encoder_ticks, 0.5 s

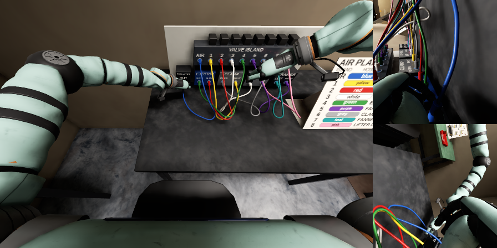R joints 129 89 -125 113 -42 47 69, 465 -227 245, 44 10 -89, -22 98 0, 14, tips 14 21 90, 14 58 91, 6 37 62. L joints 95 34 -110 73 45 -3 9, 647 17 54, 68 -2 -74, 0 100 -2, 2, tips 15 -28 90, 16 -48 91, 6 -38 52. Torso joints 260. Base. Head 0 52. Camera 123 -1 522, 53 0 -85, 0 -100 0
3519,3058,623,3330,1571,2585,2838,14,14,21,90,14,58,91,6,37,62,3127,2439,792,2874,2556,2018,2151,2,15,-28,90,16,-48,91,6,-38,52,260,0,0,2048,2049,2640

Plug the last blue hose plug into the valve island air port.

3519,3058,623,3331,1571,2583,2839,14,14,21,90,14,58,91,6,37,62,3272,2292,462,2751,2558,2288,2369,0,17,-41,83,18,-35,83,6,-38,53,260,0,0,2048,2049,2640
